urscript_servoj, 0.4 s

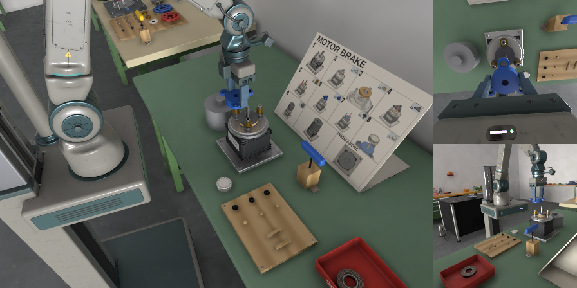R joints -5 14 -5 119 2 48 -10, 468 6 220, -1 0 -100, 16 -99 0, 59. Torso joints 544. Base. Camera 247 -672 737, 15 70 -70, 95 -29 -8
servoj([-0.0910, 0.2445, -0.0869, 2.0778, 0.0304, 0.8294, -0.1708])
rq_move(118)
set_torso([0.544])
set_base([0.000, 0.000, 0.0000])

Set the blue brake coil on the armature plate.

servoj([-0.0870, 0.3483, -0.0791, 1.9965, 0.0377, 0.7975, -0.1791])
rq_move(141)
set_base([0.000, 0.000, 0.0003])
